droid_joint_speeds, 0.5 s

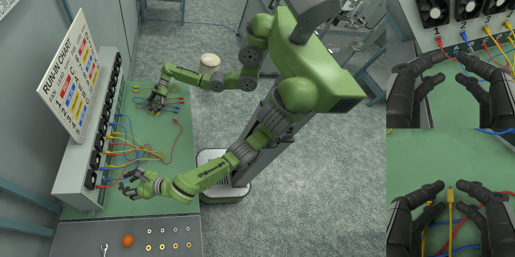R joints 21 -15 66 40 90 -106 37, 560 -162 27, 36 75 -56, 90 -43 0, 15, tips 18 -15 147, 18 15 147, -18 15 146, -18 -15 147. L joints 33 -20 94 40 70 -92 70, 619 348 218, 78 -29 -56, -34 -94 0, 15, tips 18 16 147, 18 -15 146, -18 -16 146, -18 16 146. Torso joints 697. Base. Camera 472 592 941, -13 -55 -82, -99 7 11

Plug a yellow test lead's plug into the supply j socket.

[0.00, 0.00, 0.00, 0.00, 0.00, 0.00, 0.00, 1.00, 0.000, 0.018, 0.000, 0.000, -0.021, 0.000, 0.000, -0.019, -0.001, 0.000, 0.018, 0.000, 0.00, 0.00, 0.00, 0.00, 0.00, 0.00, 0.00, 0.88, 0.000, 0.000, 0.000, 0.000, 0.000, 0.000, 0.000, 0.000, 0.000, 0.000, 0.000, 0.000, 0.000, 0.000, 0.000, 0.000]
